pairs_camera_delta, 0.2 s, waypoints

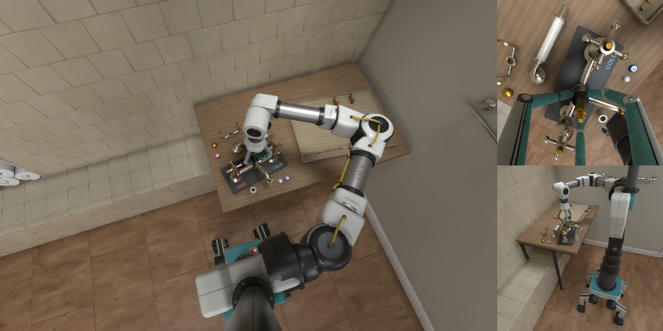R 26 -32 1011, 1 36 93, 38 86 -33, 30, tips 0 -22 199, 19 11 199, -18 11 199. Base. Camera 1815, 0 -36 -93

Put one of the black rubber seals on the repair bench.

position x=+0 y=-1 z=-4 grip=-15 thumb thumb_x=+0 thumb_y=+3 thumb_z=+0 index index_x=-5 index_y=-3 index_z=-1 middle middle_x=+5 middle_y=-3 middle_z=-1 | base forward=+0 left=+0 turn_left=+0.0
